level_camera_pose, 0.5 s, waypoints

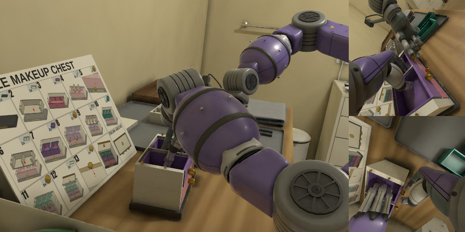R 91 340 738, -45 30 -84, 7 95 31, 15, tips 16 26 124, 15 67 125, 6 44 74, -10 41 65. L 23 340 710, -24 96 10, -30 3 -95, 30, tips 15 -24 125, 21 -69 126, 4 -69 125, -13 -70 122. Base. Camera 426, 3 32 95, 100 -9 0
R523585435455530416507595531015t500500500i500500500m500500500r500500500 L506585428476596510470503405030t500500500i500500500m500500500r500500500 B500500500

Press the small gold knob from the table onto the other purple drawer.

R521585435455530416507595530014r500500499 L505588427476597507471500404029t500500499i500500501m500501500 B501500500
